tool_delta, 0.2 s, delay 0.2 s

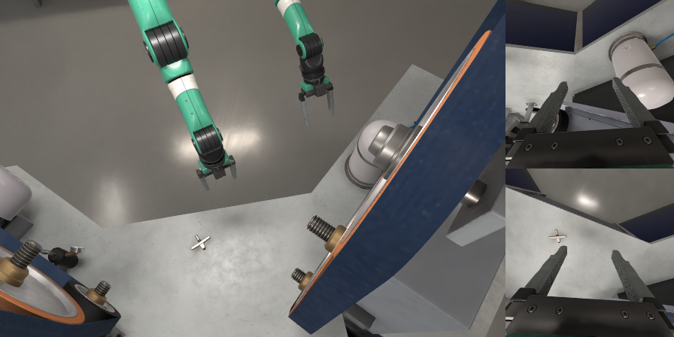R -131 1022 438, 2 100 -3, 91 -1 42, 80. L 189 1025 662, 20 88 -44, 91 0 41, 80. Base. Camera 2008, -3 91 42, 100 3 0

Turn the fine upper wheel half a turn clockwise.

R402526443491467493500 L500500500 B500500500
